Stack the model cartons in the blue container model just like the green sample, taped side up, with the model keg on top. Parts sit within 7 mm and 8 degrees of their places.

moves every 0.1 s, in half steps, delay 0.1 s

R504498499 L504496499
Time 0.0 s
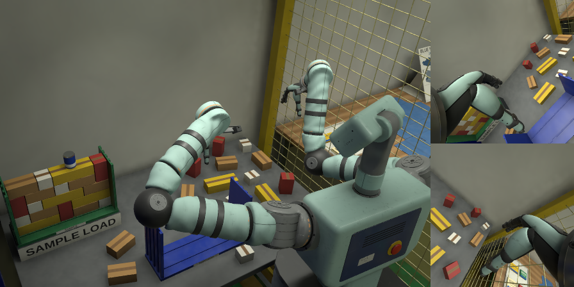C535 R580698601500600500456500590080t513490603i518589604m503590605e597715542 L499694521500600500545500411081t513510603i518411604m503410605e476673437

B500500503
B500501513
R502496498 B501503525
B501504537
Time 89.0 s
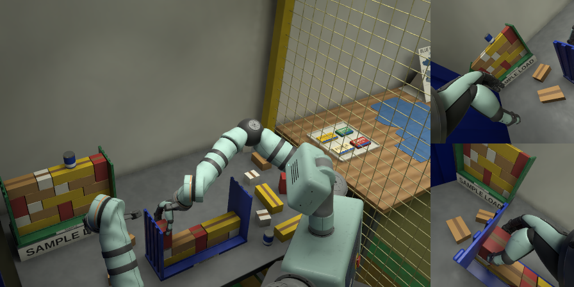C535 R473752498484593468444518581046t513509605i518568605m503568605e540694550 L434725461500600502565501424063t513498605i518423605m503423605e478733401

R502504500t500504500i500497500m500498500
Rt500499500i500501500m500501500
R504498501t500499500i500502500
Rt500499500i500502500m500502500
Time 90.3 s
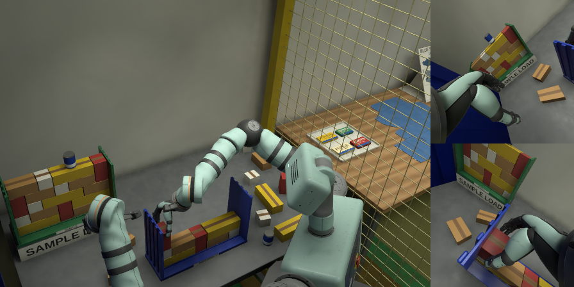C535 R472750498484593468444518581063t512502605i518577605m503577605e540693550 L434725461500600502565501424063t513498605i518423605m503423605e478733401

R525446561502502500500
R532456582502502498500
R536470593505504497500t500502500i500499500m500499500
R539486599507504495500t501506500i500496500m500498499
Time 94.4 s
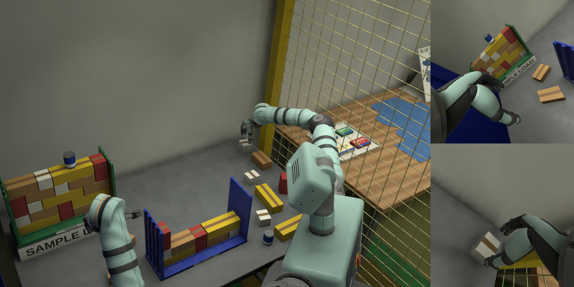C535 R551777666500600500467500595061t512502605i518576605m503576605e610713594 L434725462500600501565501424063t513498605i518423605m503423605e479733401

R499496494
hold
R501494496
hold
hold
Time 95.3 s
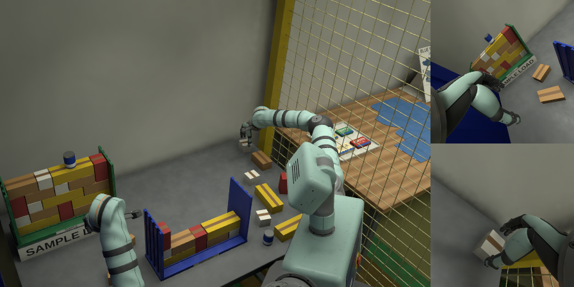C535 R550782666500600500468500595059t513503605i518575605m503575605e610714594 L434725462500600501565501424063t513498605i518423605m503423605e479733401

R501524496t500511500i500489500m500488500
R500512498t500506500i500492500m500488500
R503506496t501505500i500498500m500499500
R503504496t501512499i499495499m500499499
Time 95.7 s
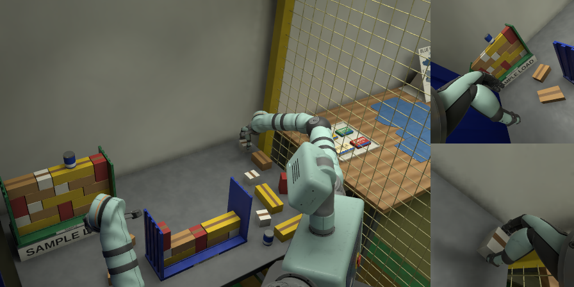C535 R550786665499600500468500595046t513507605i518566606m503566606e608716595 L434725461500600502565501424063t513498605i518423605m503423605e479733401

Rt501519498i499492499m501498498
Rt501518498
R500496498t501518497i500489498m501493498
R495478495i500488498
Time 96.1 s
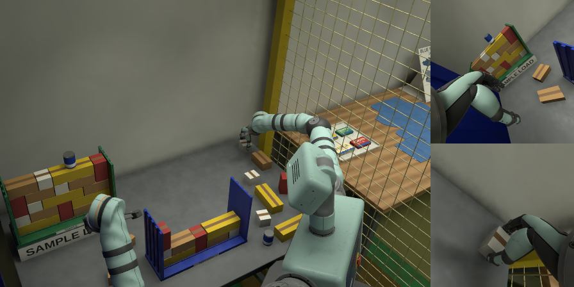C535 R550787665500600500468500595045t513510605i518567605m504568605e608716595 L434725461500600502565501424063t513498605i518423605m503423605e479733401

R483460489
R455450475m500493499
R430448458
R419452449500498500500e460486500
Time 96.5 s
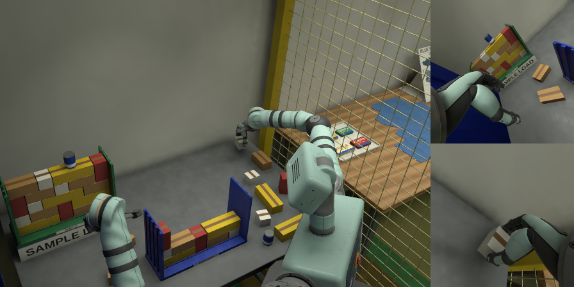C535 R543779662499600500468500595045t513509604i518567605m504567605e608714595 L434725462500600501565501424063t513498605i518423605m503423605e479733401

R418460444500496500500
R427464434
R438466421500496500500
R447468413500496500500
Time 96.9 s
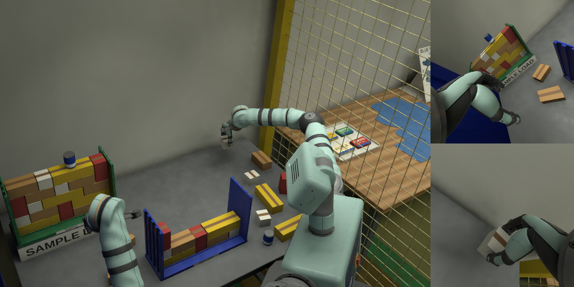C535 R526771648500600500466500594045t513509604i518567605m504567605e601711594 L434725462500600501565501424063t513498605i518423605m503423605e479733401

R454470406500496500500
R459474402500494500500
R461476403e477482494
R465476401498496500500
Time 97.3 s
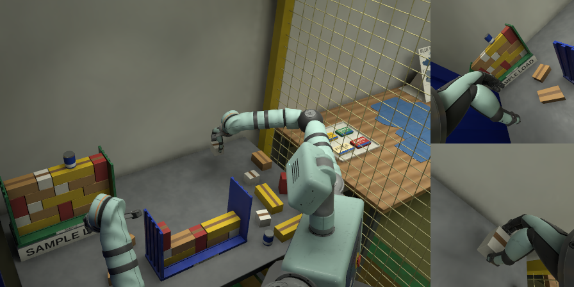C535 R515765625499600501462499593045t513509604i518567605m504567605e598706593 L434725462500600501565501424063t513498605i518423605m503423605e478733401

R469476400498494500500
R472478396498494500500
R474478397498496498500
R476478397498496498500
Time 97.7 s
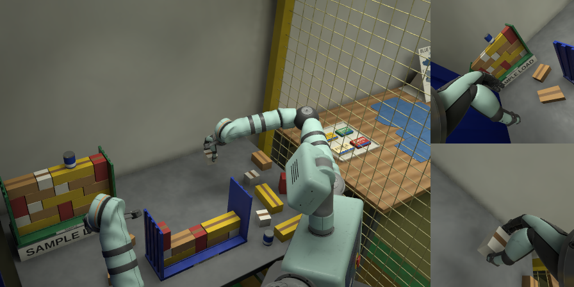C535 R509761606499600501459499591045t513509604i518567605m504567605e594704592 L434725462500600501565501424063t513498605i518423605m503423605e478733401

R476480397498494500500
R474482397
R474482397498496500500
R476480397498494500500e439476474
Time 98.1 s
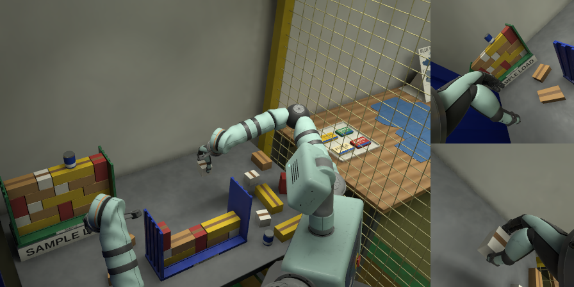C535 R503757583499600501456499590045t513509604i518567605m504567605e585701589 L434725461500600501565501424063t513498605i518423605m503423605e478733401

R476480397e435468465
R476482397500496498500e431472461
R476484397500494498500
R476484399498494500500
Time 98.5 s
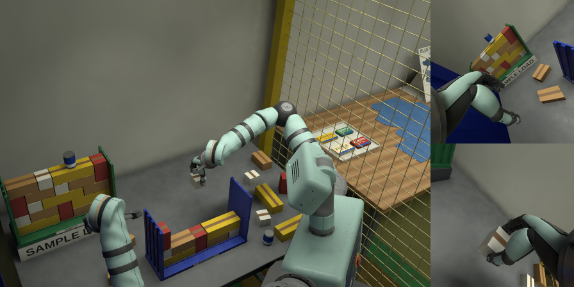C535 R498754560500600501453499588045t513509604i518567605m504567605e572694582 L434725461500600502565501424063t513498605i518423605m503423605e479733401

R476484399
R476486399500496500500
R474486399500494500500
R474490399
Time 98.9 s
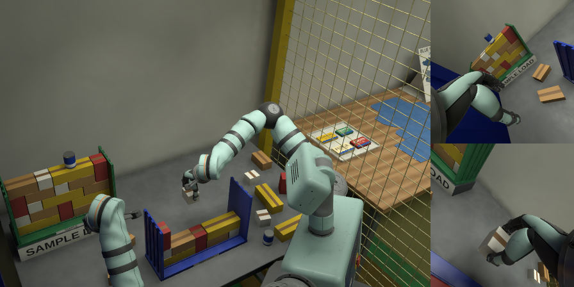C535 R492751537500600501450499586045t513509604i518567605m504567605e557688569 L434725461500600501565501424063t513498605i518423605m503423605e478733401

R474494399498496502500
R473502401
R474510407e447514427
R480524424500498502500
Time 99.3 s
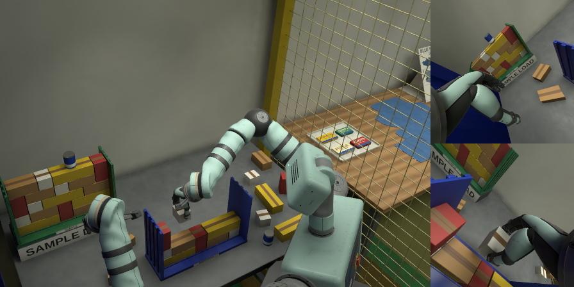C535 R486751515500600501448500585045t513509604i518567605m504567605e545685552 L434725461500600502565501424063t513498605i518423605m503423605e478733401

R487534443
R493536468
R498532488
R502516498
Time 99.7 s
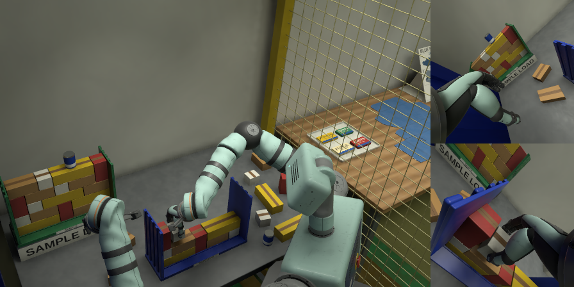C535 R483759503500600501447499585045t513509604i518567605m504567605e538690541 L434725461500600502565501424063t513498605i518423605m503423605e479733401

R504502501
hold
hold
hold
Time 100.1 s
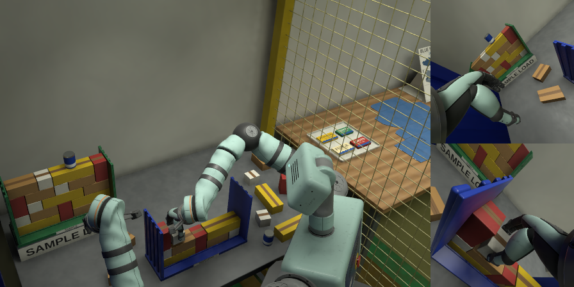C535 R483760503500600500447499585045t513509604i518567605m504567605e537691540 L434725461500600502565501424063t513498605i518423605m503423605e479733401

hold
R503498505
R505498505
hold
hold
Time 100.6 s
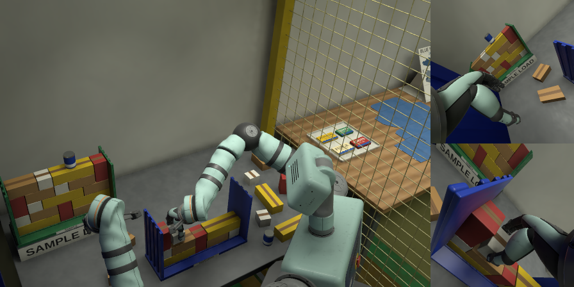C535 R483761504500600500447499585045t513509604i518567605m504567605e537691541 L434725461500600502565501424063t513498605i518423605m503423605e479733401

R498504500500498500500
R494510497500498502500
R494510497
R498506500t501514499i500492499m499495499
